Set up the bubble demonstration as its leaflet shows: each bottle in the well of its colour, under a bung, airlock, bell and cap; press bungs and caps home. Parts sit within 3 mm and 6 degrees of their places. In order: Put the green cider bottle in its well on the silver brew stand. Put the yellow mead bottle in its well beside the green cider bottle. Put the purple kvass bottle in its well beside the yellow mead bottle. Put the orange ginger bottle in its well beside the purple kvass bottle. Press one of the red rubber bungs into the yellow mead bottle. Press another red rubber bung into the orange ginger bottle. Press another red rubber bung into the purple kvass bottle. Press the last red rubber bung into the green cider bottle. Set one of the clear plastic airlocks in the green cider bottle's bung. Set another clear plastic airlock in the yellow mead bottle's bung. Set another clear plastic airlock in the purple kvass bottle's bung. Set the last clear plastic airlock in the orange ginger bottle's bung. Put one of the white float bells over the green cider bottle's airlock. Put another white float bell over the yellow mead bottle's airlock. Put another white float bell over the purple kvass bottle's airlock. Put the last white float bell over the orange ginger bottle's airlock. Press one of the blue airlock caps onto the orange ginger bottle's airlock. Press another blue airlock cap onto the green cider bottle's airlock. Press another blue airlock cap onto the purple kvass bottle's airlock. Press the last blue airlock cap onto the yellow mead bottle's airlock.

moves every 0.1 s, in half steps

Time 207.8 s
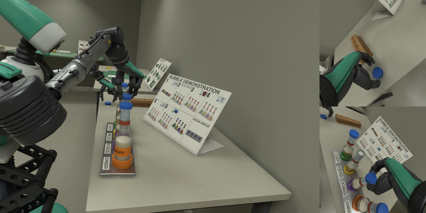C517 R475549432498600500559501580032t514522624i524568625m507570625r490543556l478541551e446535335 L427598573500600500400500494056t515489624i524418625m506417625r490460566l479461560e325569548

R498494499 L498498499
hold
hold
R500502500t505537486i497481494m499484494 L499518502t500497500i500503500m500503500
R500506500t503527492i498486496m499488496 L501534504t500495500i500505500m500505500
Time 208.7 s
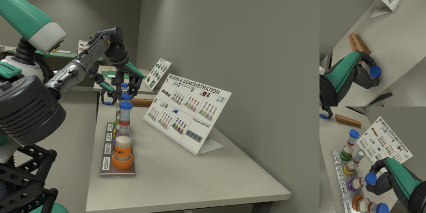C517 R474549433498600500559501580037t514519624i524570625m507571625r490543556l478541551e446535335 L427603573500600500400500494042t515482624i524425625m506425625r490460566l479461560e325568548

Rt500499500i500502500m500503500 Lt500496500i500504500m500505500
R500498500t500495500i500506500m500506500r500499501l500499501 Lt500496500i500504500m500505500
R502476494500502500500t501491500i500510500m500511500r500499502l501498503e497488501 Lt500500499i500499500m501500500
R503452484500506500500t501493500i500509500m500508500r500498506l501498505e494478500 Lt501490498i499503499m500503498r500500499l500500499e499508497
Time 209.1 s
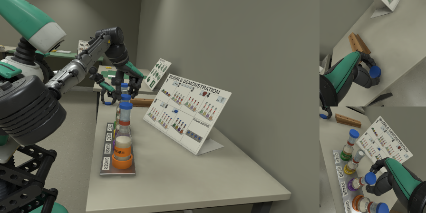C517 R475548432498600500560501580049t514514624i524577626m507579625r490542557l478540552e446534335 L427603573500600500400500494038t515481624i524428625m506428626r490460566l479461560e325568548

R507444456500516500500t501497500m500504500r500499504e480480485 Lt502480495i499508498m500508497r500500497l501500497
R512458428498526499500r500499506 L498500499t502474493i499512497m499512496
R518464411499532497500r500499505l500500502 L500488500t502476494r500500497l501499497
R517478409499532497500r500499503 L500478500i499513497m500512496r500500497l501500497
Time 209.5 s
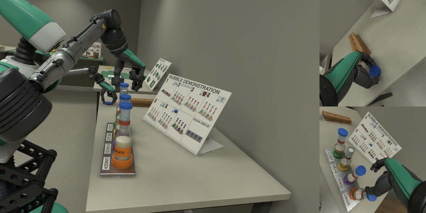C517 R477539420498600500572501570056t515511624i524582625m507583625r490540564l479539557e440532330 L427603573500600500400500494034t515478624i524428625m506429625r490460563l479461557e325569547

R514496424499528497500r500500502l500500502 L500466500l500500498
R510512446498520499500 L498462499r500500497l500500498
R508516471498512499500l500500502 L500474500
R504508489 L500488500t502476493r500499497l500499498
